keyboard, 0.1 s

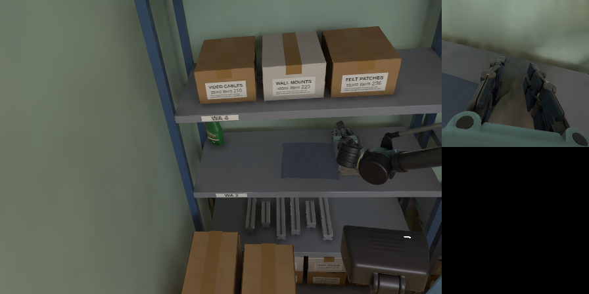R 393 909 1148, 17 37 91, 99 -5 -16, 39. Camera 958, -8 62 78, 99 12 0

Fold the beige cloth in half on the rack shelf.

> f1
